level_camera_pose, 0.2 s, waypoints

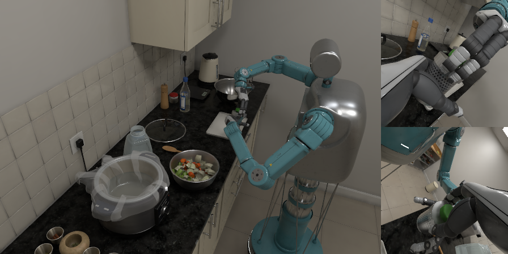R 284 834 1414, -24 91 -33, 12 -31 -94, 59, tips 17 9 124, 21 82 125, 3 83 125. L 297 890 1422, 69 40 60, 67 -5 -74, 89, tips 15 5 125, 21 -99 125, 5 -98 126. Base. Camera 1947, 2 55 84, 100 -3 0
R571708603476591467512469406059t500500500i500500500m500500500 L574722605569540560567495426089t500500500i500500500m500500500 B500500500

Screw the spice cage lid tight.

R571708604476591467512469406043t499541490i499474494m501486497 L573721604569541560567495426088t500501500
